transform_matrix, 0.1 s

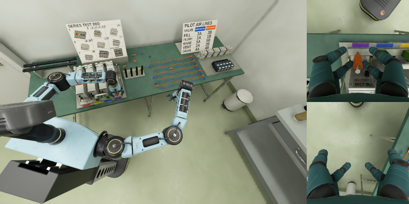R 489 -494 168, -6 6 -100, 74 68 0, 112, tips 19 -74 128, 19 73 128, -19 25 130, -19 -25 130. L 477 -28 90, 0 0 -100, -53 85 0, 49, tips 19 32 131, 19 -33 131, -19 -18 130, -19 18 129. Base. Camera 67 -362 966, 43 3 -90, 25 -96 9
right matrix: -0.673 0.737 -0.064 0.489 0.734 0.676 0.065 -0.494 0.091 -0.003 -0.996 0.168; gripper: 0.112; thumb: 0.019 -0.074 0.128; index: 0.019 0.073 0.128; middle: -0.019 0.025 0.130; ring: -0.019 -0.025 0.130
left matrix: -0.848 -0.529 -0.003 0.477 -0.529 0.848 0.000 -0.028 0.003 0.001 -1.000 0.090; gripper: 0.049; thumb: 0.019 0.032 0.131; index: 0.019 -0.033 0.131; middle: -0.019 -0.018 0.130; ring: -0.019 0.018 0.129
base: 0.000 0.000 0.000

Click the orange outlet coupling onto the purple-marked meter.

left matrix: -0.848 -0.529 -0.003 0.477 -0.529 0.848 0.000 -0.029 0.003 0.002 -1.000 0.080; middle: -0.019 -0.001 0.123; ring: -0.019 0.002 0.122
